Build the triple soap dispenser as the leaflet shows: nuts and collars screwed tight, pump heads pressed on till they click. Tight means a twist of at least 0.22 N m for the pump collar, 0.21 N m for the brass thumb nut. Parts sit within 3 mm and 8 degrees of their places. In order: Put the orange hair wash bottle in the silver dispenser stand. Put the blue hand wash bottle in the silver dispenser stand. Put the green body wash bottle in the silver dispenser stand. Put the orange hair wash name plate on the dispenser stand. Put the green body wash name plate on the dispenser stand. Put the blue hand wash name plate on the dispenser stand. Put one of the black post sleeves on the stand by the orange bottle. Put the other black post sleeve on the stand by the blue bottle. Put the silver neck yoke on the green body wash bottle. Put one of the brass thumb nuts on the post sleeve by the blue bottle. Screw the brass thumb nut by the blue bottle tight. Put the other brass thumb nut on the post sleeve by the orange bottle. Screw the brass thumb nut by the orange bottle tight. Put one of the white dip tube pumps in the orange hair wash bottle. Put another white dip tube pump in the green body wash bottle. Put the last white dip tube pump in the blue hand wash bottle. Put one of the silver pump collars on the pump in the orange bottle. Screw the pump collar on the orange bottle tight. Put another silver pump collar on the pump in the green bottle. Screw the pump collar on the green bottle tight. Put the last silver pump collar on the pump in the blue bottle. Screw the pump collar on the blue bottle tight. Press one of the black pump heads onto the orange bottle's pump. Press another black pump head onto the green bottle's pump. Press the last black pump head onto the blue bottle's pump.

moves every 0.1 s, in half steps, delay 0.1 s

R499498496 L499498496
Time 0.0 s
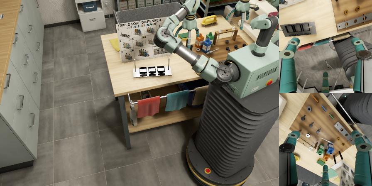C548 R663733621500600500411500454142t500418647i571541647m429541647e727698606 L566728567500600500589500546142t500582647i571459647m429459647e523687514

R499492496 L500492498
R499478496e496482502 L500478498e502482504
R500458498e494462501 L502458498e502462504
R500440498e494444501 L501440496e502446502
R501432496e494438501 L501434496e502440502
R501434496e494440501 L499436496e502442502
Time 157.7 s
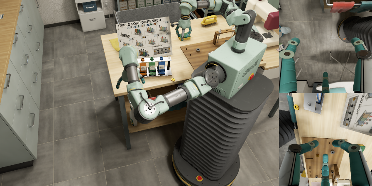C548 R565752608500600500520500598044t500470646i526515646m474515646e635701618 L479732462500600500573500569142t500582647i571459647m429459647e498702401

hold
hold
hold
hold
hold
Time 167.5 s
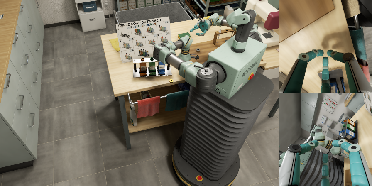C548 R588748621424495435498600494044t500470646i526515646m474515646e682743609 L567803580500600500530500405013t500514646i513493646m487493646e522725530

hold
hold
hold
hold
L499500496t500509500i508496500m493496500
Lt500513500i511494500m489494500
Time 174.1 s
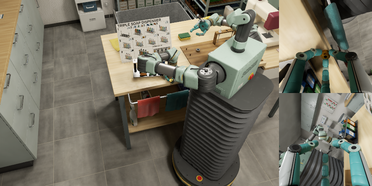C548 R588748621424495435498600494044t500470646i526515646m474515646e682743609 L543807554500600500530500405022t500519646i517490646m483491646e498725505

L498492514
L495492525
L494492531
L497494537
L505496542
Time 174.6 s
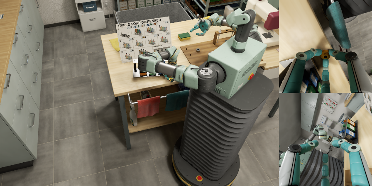C548 R588748621424495435498600494044t500470646i526515646m474515646e682743609 L543806558500600500530500405022t500519646i517490646m483491646e499725507

L521494542
L538492542
L551490540
L558490541e549512550
L560490547i497503498m510501496
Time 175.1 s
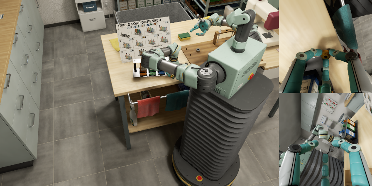C548 R588748621424495435498600494044t500470646i526515646m474515646e682743609 L547806566500600499530500405022t500521646i515491645m482493646e505725514

L559494549
L558496547t500494498i498503499m512495497
L558494541t500498500i497501499m504498499
L555490537m502500500
L552490532m501502500
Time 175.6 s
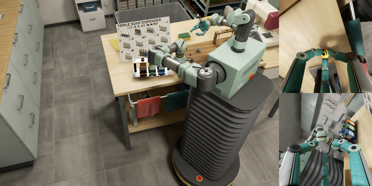C548 R588748621424495435498600494044t500470646i526515646m474515646e682743609 L558805575500600500530500405017t500517645i516493645m487491644e514726524

L537490521m500502500
L522494511t500498499i497501499m502503499
Lt500498499i497501499m503502499
Lt500500501i501499502m499500502
Lt500502501i502499501m498499501
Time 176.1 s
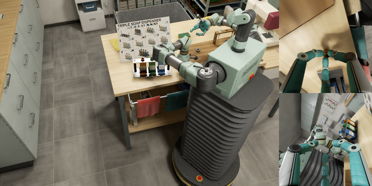C548 R588748621424495435498600494044t500470646i526515646m474515646e682743609 L565804580500600500530500405012t500515645i512493644m488493644e521725528

Lt500498500i498501499m502501499
Lt500506501i506496501m493496501
Lt500507501i507496502m492495502
Lm492495502
L499486496500496500500
L498474496500490500500
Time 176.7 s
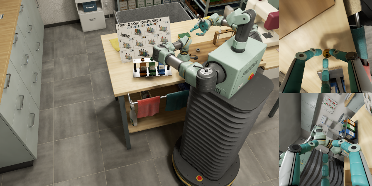C548 R588748621424495435498600494044t500470646i526515646m474515646e682743609 L565804580500600500530500405027t500522646i518489646m482489646e521725528

L498470496500470500500
L498474496500448500500
L498478496500424498500
L497482494500410498500e495520493
L495484495500402500500e495526491
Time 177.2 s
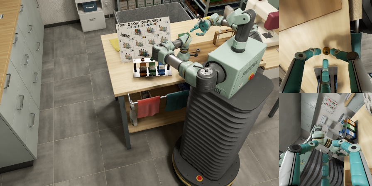C548 R588748621424495435498600494044t500470646i526515646m474515646e682743609 L565799580500600500551500414029t500523647i519489647m480488647e520724528

L495484493500402500500e497522494
L495486495500412500500e497518494
L495488495500428500500e497514494
L498492496500454500500
hold
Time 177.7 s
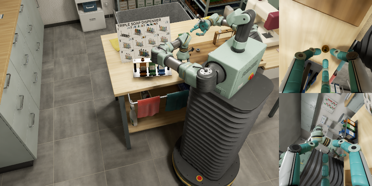C548 R588748621424495435498600494044t500470646i526515646m474515646e682743609 L564797579500600500591500459029t500523647i519489647m480488647e518728526

L500496498500490500500
hold
hold
hold
Lt500501500i501499500
Lt500509503i508495503m493496503
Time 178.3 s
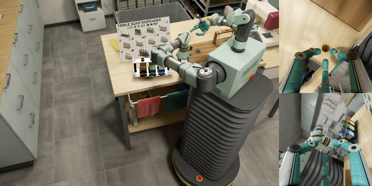C548 R588748621424495435498600494044t500470646i526515646m474515646e682743609 L564797580500600500595500470029t500523647i519489647m480488647e518728526

Lt500527506i524486505m476486505
Lt500546503i540477503m460477503
Lt500546498i543475497m457475497
Lt500532495i531482495m469482495
Lt500518495
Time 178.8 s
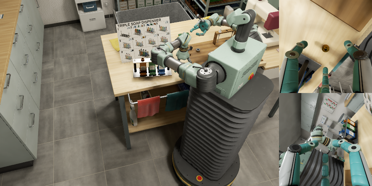C548 R588748621424495435498600494044t500470646i526515646m474515646e682743609 L564797580500600500595500470124t500571650i560465650m440465650e518728526

hold
Li502499499m498499499
Lt500501500
Lt500488500i494504499m506504499
Lt500486500i490506499m510506499
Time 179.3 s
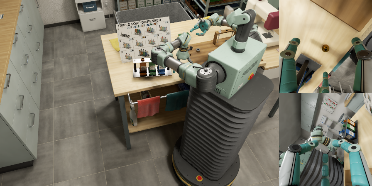C548 R588748621424495435498600494044t500470646i526515646m474515646e682743609 L564797580500600500595500470142t500583647i570459647m430459647e518728526

Lm509506500
Lt500493500i491505500m510505500
Lt500494500i490506500m510506500
Lt500495500i489506500m510506500
Lt500494500i490506500m510506500
